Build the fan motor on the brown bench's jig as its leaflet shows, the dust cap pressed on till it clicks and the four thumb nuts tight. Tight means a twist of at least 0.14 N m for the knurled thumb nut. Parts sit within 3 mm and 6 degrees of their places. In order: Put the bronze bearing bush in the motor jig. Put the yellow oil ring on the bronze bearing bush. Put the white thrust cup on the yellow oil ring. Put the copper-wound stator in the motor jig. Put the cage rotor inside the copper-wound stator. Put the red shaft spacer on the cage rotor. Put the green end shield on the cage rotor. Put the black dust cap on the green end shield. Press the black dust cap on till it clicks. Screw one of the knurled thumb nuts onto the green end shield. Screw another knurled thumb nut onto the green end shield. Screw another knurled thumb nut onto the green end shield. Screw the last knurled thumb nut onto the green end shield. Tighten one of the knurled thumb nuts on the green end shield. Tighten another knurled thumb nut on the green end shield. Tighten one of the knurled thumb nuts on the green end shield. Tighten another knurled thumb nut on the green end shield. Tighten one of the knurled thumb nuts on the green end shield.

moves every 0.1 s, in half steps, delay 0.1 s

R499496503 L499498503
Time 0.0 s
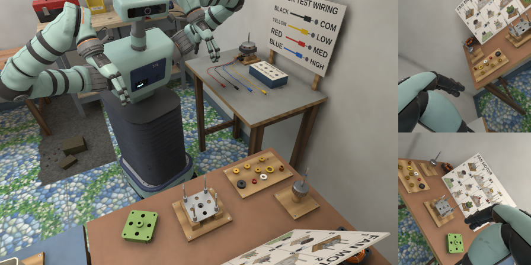C541 R439585394500600500567500425081t513490603i518589604m503589605e361581405 L502590460500600500434500575081t513510603i518411604m503410605e533561534

R499490504 L499492504
R498478505e501482502 L498478505e491476510
R496464508497500499500e495464508 L496464508497500499500e483454519
R495450508e493452511 L495452508e482444519
R495446508e499450509 L495446508e482444515
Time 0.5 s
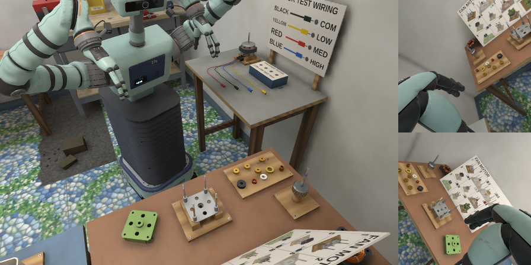C541 R439579394500600499567499425081t513490603i518589604m503589605e360576407 L501584461500600499434501575081t513510603i518411604m503410605e531556537

R499446504e500448511 L499446504e483446512
R502454499e499450509 L502456499e488454509
R502460499e497454510 L502460499e489456506
R501460502e495454510 L501460502e490456508
R499458503e497454510 L499458503e490456508
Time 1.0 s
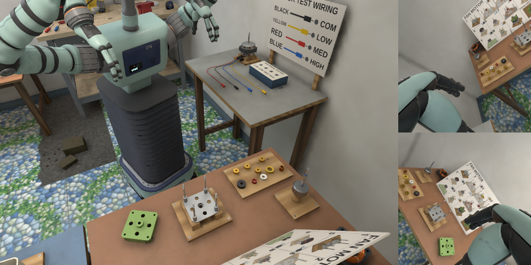C541 R438566394500600499567499425081t513490603i518589604m503589605e359562410 L501571461500600499434501575081t513510603i518411604m503410605e526541541

R499460503e499456509 L499460504e489458506
R501462502e498458507 L501462502e491460505
R503460501e500456506 L503462501e491460503
R503460501e501456508 L503460501e491458503
R503462501e501456508 L503462501e491460503
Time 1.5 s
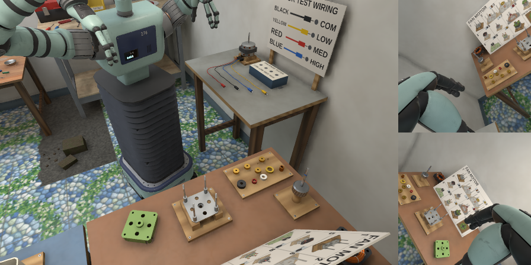C541 R438556394500600499567499425081t513490603i518589604m503589605e358549413 L501560461500600499434501575081t513510603i518411604m503410605e523528543

R502464499500500500500e500458506 L500464500500500500500e492462501
R502470499e499462504 L502472499e494464500
R502484499500500500500e497472503 L502482499500500500500e498472501
L503494501
R501500502 L503500501
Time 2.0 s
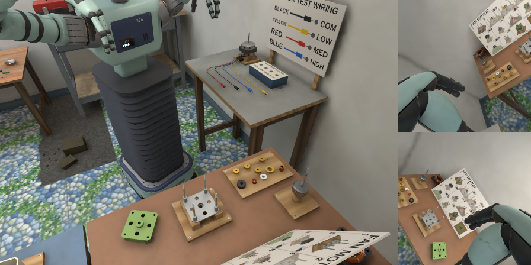C541 R439549394500600500567500425081t513490603i518589604m503589605e357538415 L501553460500600500434500575081t513510603i518411604m503410605e521517544

hold
R501492502500500500500
hold
R498494507 B501500499
B507499497
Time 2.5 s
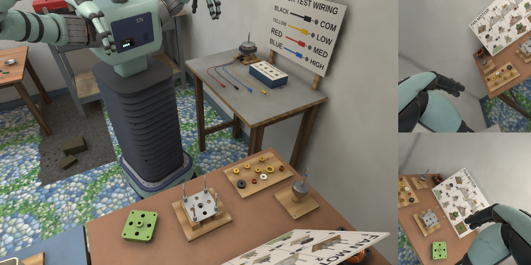C541 R439549393500600500567500425081t513490603i518589604m503589605e357538415 L502554460500600500434500575081t513510603i518411604m503410605e521518544

B516497493
B525495488
B534493484
B542491481
B548490478
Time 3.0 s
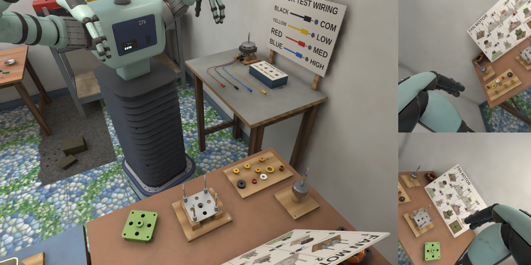C541 R440549382500600500563500423081t513490603i518589604m503589605e359538407 L505554445500600499437501578081t513510603i518411604m503410605e527518531

B553489475
B557487473
B560487472
B561487472
B561487472
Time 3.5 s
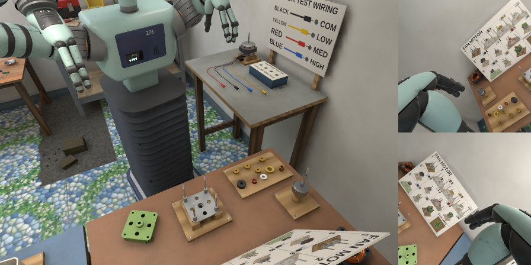C541 R439549351500600500555500417081t513490603i518589604m503589605e361538386 L511554407500600500445500584081t513510603i518411604m503410605e540518492

B559487472
B555488474
L496494508500500500500 B550489477
B544491479
B538492482
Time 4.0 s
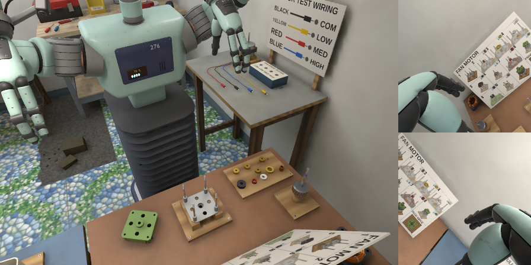C541 R436550320500600500547500412081t513490603i518589604m503589605e361538363 L512554370500600500454500589081t513510603i518411604m503410605e550517451

B530494486
B521496491
B511498495
hold
hold
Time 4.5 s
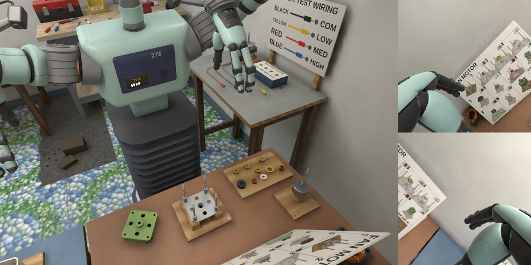C541 R433550308500600500543500410081t513490603i518589604m503589605e360538353 L512554355500600500457500590081t513510603i518411604m503410605e554517432

hold
hold
hold
hold
hold
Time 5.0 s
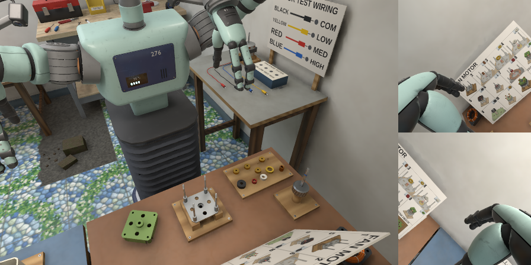C541 R433549309500600500543500410081t513490603i518589604m503589605e360538353 L512554356500600500457500590081t513510603i518411604m503410605e554518431

R498494507
hold
hold
hold
hold
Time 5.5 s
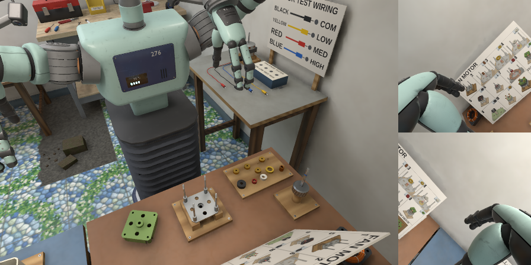C541 R433549310500600500543500410081t513490603i518589604m503589605e360538353 L512554356500600500457500590081t513510603i518411604m503410605e554517432

Li501500500m501500500
Li502500500
Lm502500500
hold
hold
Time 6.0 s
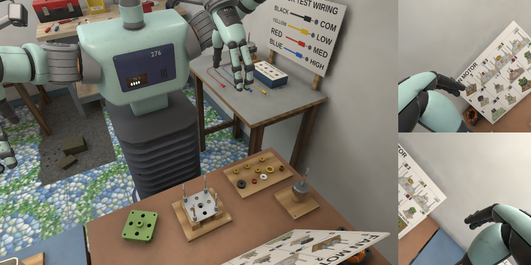C541 R433549310500600500543500410081t513490603i518589604m503589605e360538353 L512554356500600500457500590081t513510603i520411604m505410605e554517432

hold
hold
hold
hold
Ri501500500m501500500
Ri502500500m502500500
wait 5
R501498504
R504500505502498499500
R510504509503494497500
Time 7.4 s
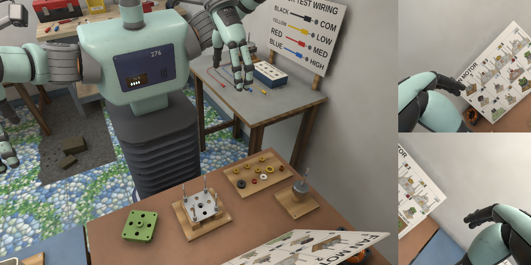C541 R433550310500600500543500410081t513490603i520589604m505589605e360538353 L512554356500600500457500590081t513510603i520411604m505410605e554517432

R518510515505490492500
R526514520510488488500e499508498
R533518526514484484500
R539520533516482479500e496512495
R547522541522480473500
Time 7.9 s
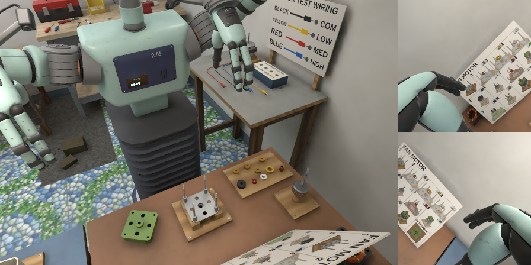C541 R441554314510599510554503416081t513490603i520589604m505589605e360541352 L512554356500600500457500590081t513510603i520411604m505410605e554518432

R551520552526480467500e493516498
R555516559533482462500
R557504562539484456500e492522496
R555492565548488451500e489520500
R553480564555494446500e487524500
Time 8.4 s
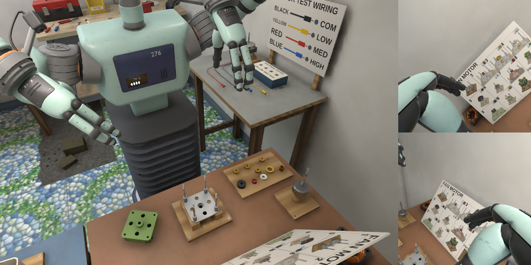C541 R457558330538583542569505427081t513490603i520589604m505589605e358545351 L512554356500600500457500590081t513510603i520411604m505410605e554518432

R548466555562502443500
R540446539574512441500e487526500
R530432519587520441500
R516424492599528443500
R504420464613532447500e489530500
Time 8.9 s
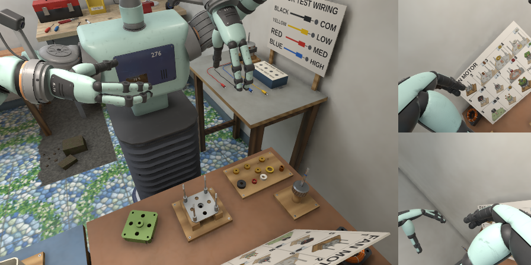C541 R469544341572510569567519428081t513490603i520589604m505589605e354552352 L512554356500600500457500590081t513510603i520411604m505410605e554518432

R490422438626534448500
R476436415639532450500
R462462401647528449500
R452492396650526450500
R448526402651524452500e492532501
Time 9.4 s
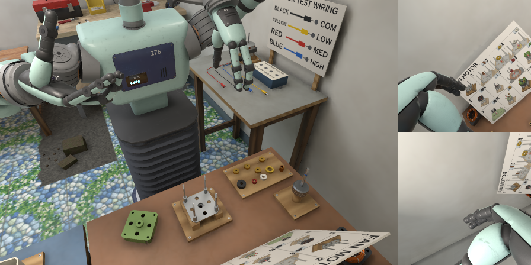C541 R463526318566425494569563466081t513490603i520589604m505589605e351559352 L512554356500600500457500590081t513510603i520411604m505410605e554517432

R445558418651524454500
R447586441648524457500e492532503
R451602469641524460500e494536502
R456612497635526466500e493528505
R459612523627526473500e493528505
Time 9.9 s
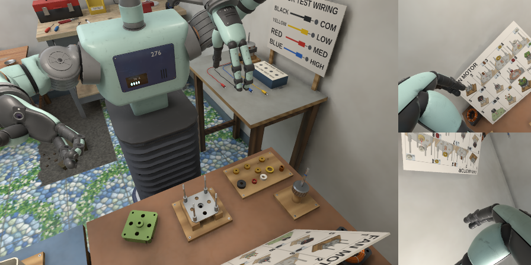C541 R447548298529486405592532524081t513490603i520589604m505589605e348567354 L512554356500600500457500590081t513510603i520411604m505410605e554517432

R464602547618526479500e492522507
R465594562610524486500e492524507
R466574572601522491500e492518507
R467564580592522496500e494520506
R469548579580520503500e494516506
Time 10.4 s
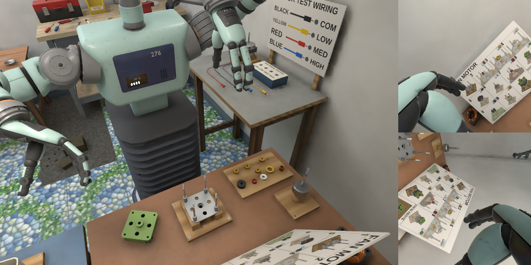C541 R438575310515568428599495516081t513490603i520589604m505589605e344573357 L512554356500600500457500590081t513510603i520411604m505410605e554518432

R470534577570516505500e494512506
R471526572562512505500e494512506
R474516563551510507500e496510506
R479510552541508508500e497508503
R481506543532506507500e499506503
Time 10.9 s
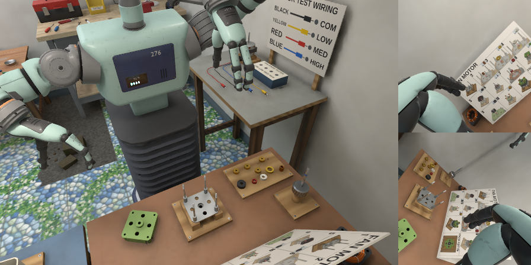C541 R429587332504599484600495497081t513490603i520589604m505589605e342577360 L512554356500600500457500590081t513510603i520411604m505410605e554517432

R486502533524506506500e499504503
R491498522514504503500
R496498512507500502500
hold
hold
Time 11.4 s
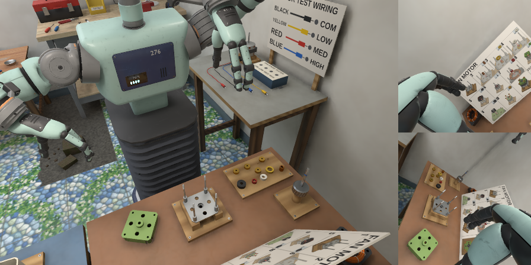C541 R425588339500600500600500494081t513490603i520589604m505589605e341577361 L512554356500600500457500590081t513510603i520411604m505410605e554517432

hold
hold
R500496506
R500494506
hold
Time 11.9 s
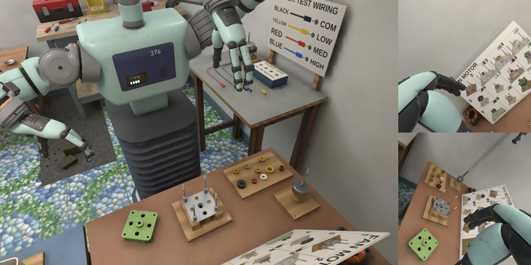C541 R426588339500600500600500494081t513490603i520589604m505589605e341577361 L512554356500600500457500590081t513510603i520411604m505410605e554517432

R501496504
hold
hold
R506512498t500504501i500493501m500496500 L514514510t500496501i500507501m500504500
R510532492t500509501i500487501m500490500e511532490 L528532520t500491501i500513501m500510500
R516552486t500511501i500486501m500488500 L546552528t500489501i500514501m500512500
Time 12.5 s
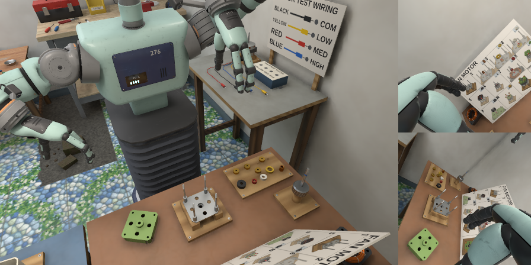C541 R426590338500600500600500494081t513491604i520585605m505588605e341578361 L513556357500600500457500590081t513508604i520415605m505412605e555518432

R519566482t500513500i500489500m500488500 L558566532t500487500i500512500m500512500
R521570482t500511500i500489500m500488500e520562497 L562570535t500489500i500511500m500512500
R519570482t500512500i500489500m500488500 L561572540t500488500i500511500m500512500
R516554486t500513500i500489500m500488500 L559570540t500487500i500511500m500512500
R511536490i500495500m500493500 L559570538t500488500i500505500m500512500
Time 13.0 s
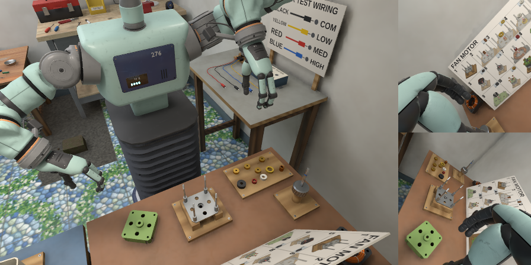C541 R431609333500600500600500494046t513509605i520566606m505569605e346593359 L529576366500600499457500590046t513491605i520434606m505431605e567529443

R505516496t500503500i500496500m500495500 L560572536t500491500i500506500m500505500
Rt500503500m500497500 L560574536t500497500m500505500
R501498502t500503499i500496499 L560572536i500501500m500501500
Rt501514497i499492498m500493498 L558572537t500492498i500505499m500506499
Rt500502500i500499500m500498500 L557574535t500498500i500501500m500501500
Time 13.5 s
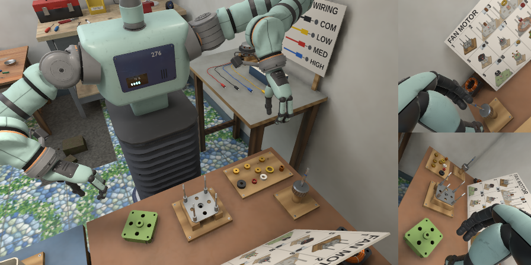C541 R433613331500600500600500494030t513518604i520559605m505561605e348597359 L546597375500600500457500590028t513481605i520441606m505440605e575542459

Rt500498500i500503500m500501500 L554578532t500493499i500504499m500503499
Rt499494501i501505501m500503501 L547584530t500502500i500499500m500499500
L539586526t500502500
L531590521
L522594513e509526484
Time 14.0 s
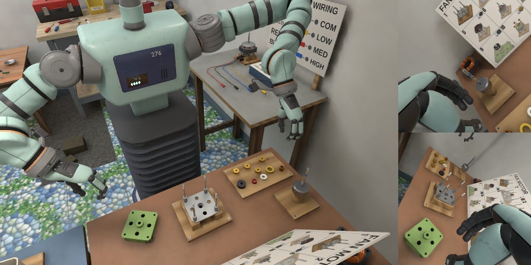C541 R433612331500600500600500494030t513518604i520561605m505561605e348597359 L559618383500600500457500590023t513478604i520443605m505443605e577550469

L513596508
L506592504
L501574502
L498550501
L499524503
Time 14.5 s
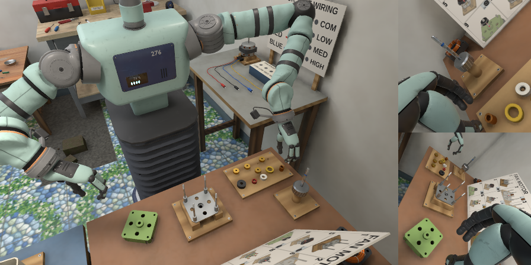C541 R433613331500600500600500494030t513518604i520561605m505561605e348597359 L562645384500600500457500590025t513479604i520442605m505442605e580560463

L499504503
hold
hold
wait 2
R498498501 L500494500
hold
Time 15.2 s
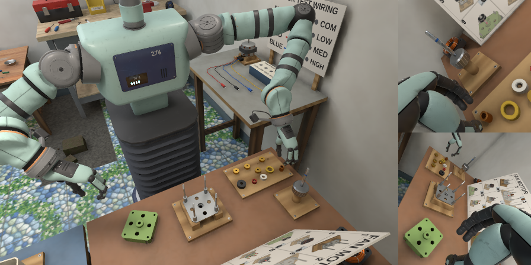C541 R433613331500600500600500494030t513518604i520561605m505561605e348597359 L562647384500600500457500590025t513479604i520442605m505442605e580562462

L499494503
hold
hold
hold
L501510497
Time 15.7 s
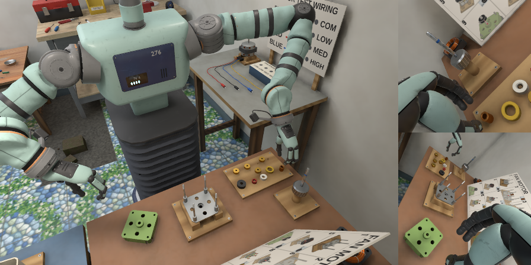C541 R432613331500600500600500494030t513518604i520561605m505561605e348597359 L562646384500600500457500590025t513479604i520442605m505442605e580562462

L501524496
L499532498
L500534500
L498528501e500516483
L499520503
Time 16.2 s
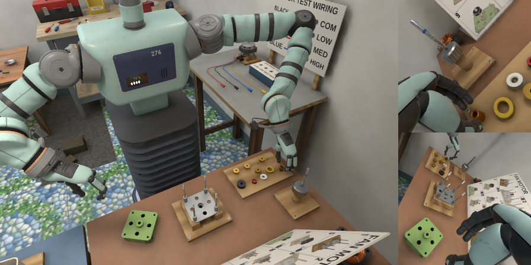C541 R432613331500600500600500494030t513518604i520561605m505561605e348597359 L562654383500600500457500590025t513479604i520442605m505442605e581566459

L499510503
hold
R498496501
hold
Lt500498500i500502500m500502500
Lt500496500i500504500m500504500
Li500504500
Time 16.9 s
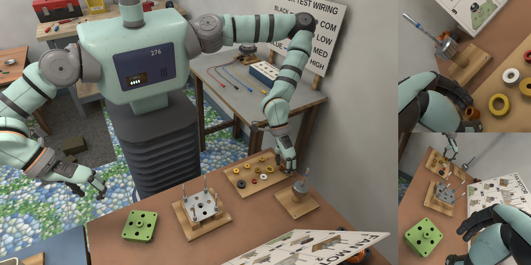C541 R432612331500600500600500494030t513518604i520561605m505561605e348597360 L562657383500600500457500590023t513478604i520443605m505443605e581568458

Lt500497500i500504500m500504500
Lt500497500i500504500m500504500
Li500504500m500504500
Lt500497500i500505500m500504500
Lt500497500i500505500m500504500
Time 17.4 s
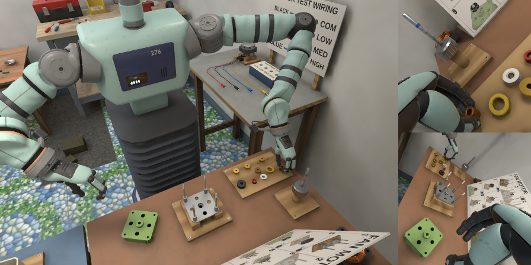C541 R432612331500600500600500494030t513518604i520561605m505561605e348597360 L562657384500600500457500590013t513474604i520449605m505449605e581568458

Lt500501500i501500500m500504500
Li500501500m500501500
Lt500496499i499503499m500501499
Lt500492498i499505498m500503498
Lt500495499i499503499m500501499
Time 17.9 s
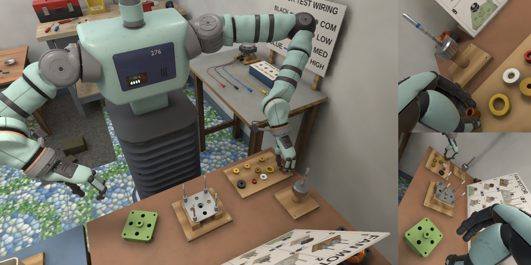C541 R432612331500600500600500494030t513518604i520561605m505561605e348597360 L562657383500600500457500590010t513474604i520451606m505451605e581568458

Lt500495499i499503499m500502499
L499494503t501494499
L499480503i499504499m500503499
L499466503
L498460501
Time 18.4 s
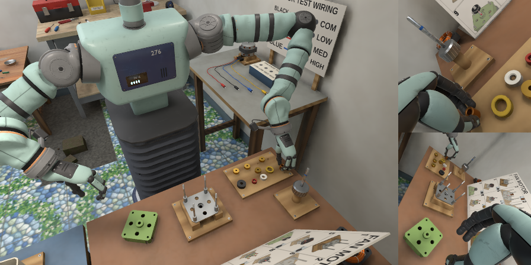C541 R432612331500600500600500494030t513518604i520561605m505561605e348597360 L562654384500600500457500590009t513473604i520451606m506451605e580567458

L500460500
L501474502
L499490503
hold
hold
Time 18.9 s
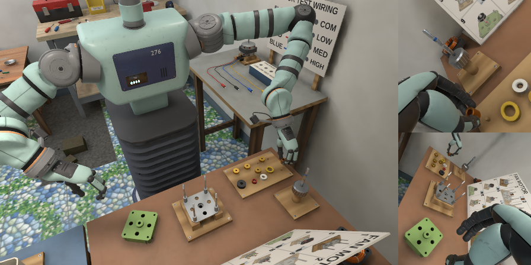C541 R432612331500600500600500494030t513518604i520561605m505561605e348597360 L562648384500600500457500590009t513473604i520451606m506452605e580563461

L493478498
L485458493
L461456480500502500500
L437464466500504500500
L426470461500506500500e496498436
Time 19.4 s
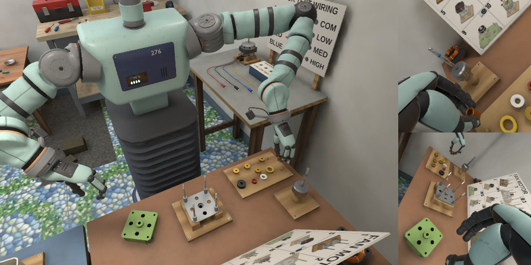C541 R432612331500600500600500494030t513518604i520561605m505561605e348597360 L556641380500600500458500591009t513473604i520451606m506452605e580560460

L424472461500506500500t500492497
L425472463500504500500t500491497i499505498
L425472463500504500500t500493497
L425470463500506500500t501492498m499503499
L425472463500506500500t501491497i499506498m499504498e471490421
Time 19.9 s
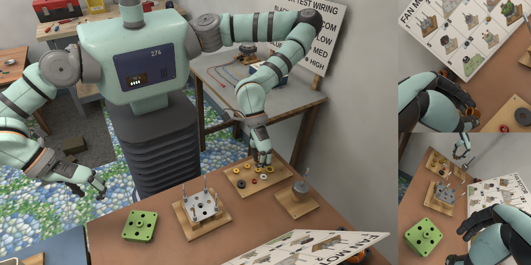C541 R432612331500600500600500494030t513518604i520561605m505561605e348597359 L538634370500600500462500592008t512472604i520451605m506452605e577560441

L425474463498506501500
L427474463
L427474463500504500500m500503499
L425476463500506500500
L425482463
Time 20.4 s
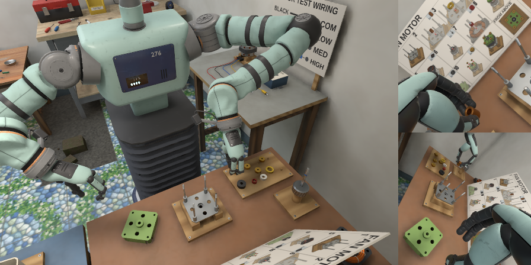C541 R432613331500600500600500494030t513518604i520561605m505561605e347597359 L515627358500600500467500594007t512472604i520451605m505452605e568558420

L425490463499504503500
L426498461499506503500
L431508463498506501500
L455530476e458522460
L480552490
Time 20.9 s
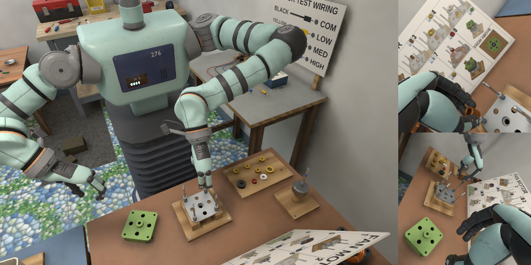C541 R432613331500600500600500494030t513518604i520561605m505561605e347597359 L495628347500600500471500596007t512472604i520451605m505452605e553559403

L494560500
L501562504
L501556504t501494498i499505498m500502499
L501544504t501495499
L501524504i499504499
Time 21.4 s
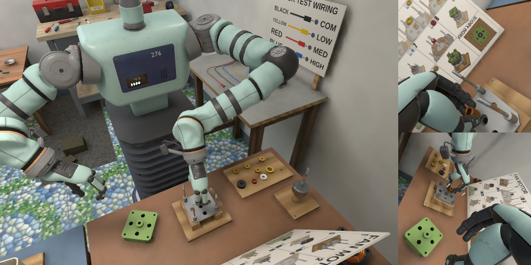C541 R432612331500600500600500494030t513518604i520561605m505561605e347597359 L493644346500600500471500596008t512472604i520452605m505452605e549570399

hold
hold
hold
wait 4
L503504503
L505510502
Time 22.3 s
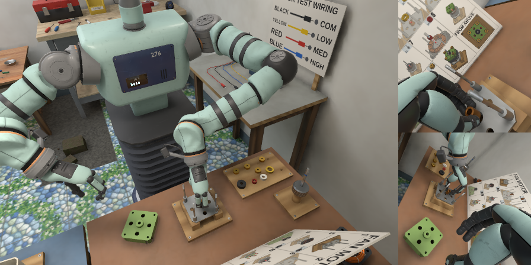C541 R432613331500600500600500494030t513518604i520561605m505561605e347597359 L493646346500600500471500596008t513472604i520451606m505452605e549573399

L505512502
L503512501
L501506502
Lt500494498m500501500
Lt500493498i499505498
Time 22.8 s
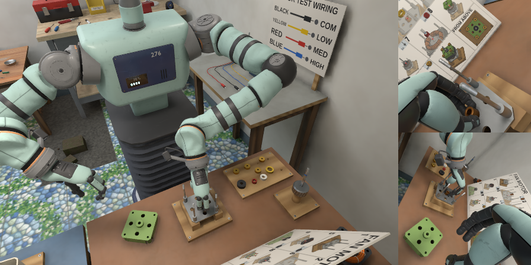C541 R432612331500600500600500494030t513518604i520561605m505561605e347597359 L494649346499600499471500596008t513472604i520452606m505452605e549575399

Lt500492497m500502499
L501500504502500499500t500494498i500504498m500502499
Lt500498500i500501500m500501500
Lt500501500i500499500m500499500
Lt500502500m500498500
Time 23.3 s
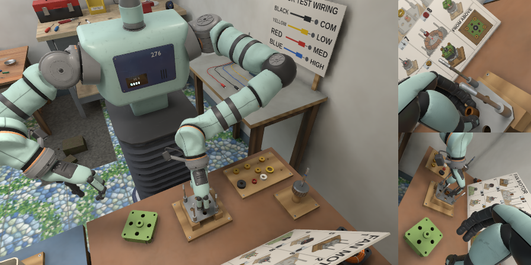C541 R432613331500600500600500494030t513518604i520561605m505561605e347597359 L494649346500600500471500596008t512472604i520451605m505452605e549575399

Lt500502500i500498500m500497500
L501500502t500502500i500497500m500497500
Lt501506500i500491500m500493500
Lt501513500i501483500m500488500
Lt501516500i500481500m500488500
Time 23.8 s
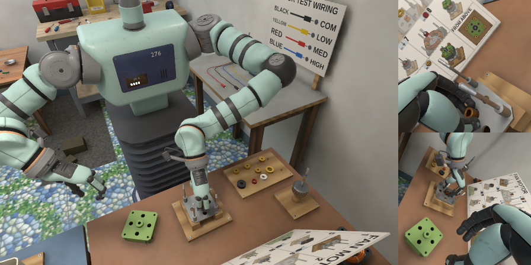C541 R432613331500600500600500494030t513518604i520561605m505561605e347597359 L494650346500600500471500596014t512475604i520449605m505448605e549575399

Lt501515500i499484500
Lt500504500i499489499m501495500
Lt500497500
L501494502i500498500m501497501
L501474502t500494500i500501501m500500501
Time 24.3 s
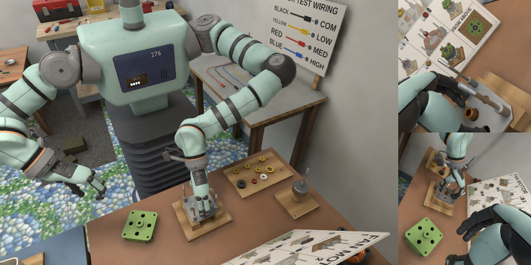C541 R432613331500600500600500494030t513518604i520561605m505561605e347597359 L494650346500600500471500596045t513490604i519428604m505436604e549575399

L501448502t500492500i500506501m500504500
L501420504t500489499i500508501m499506499
L505404507t500501500i501505500m500499500e510428509
L524414519500498500500t500503500i501500500m500498500
L548436534500496500500t500506501i501502500
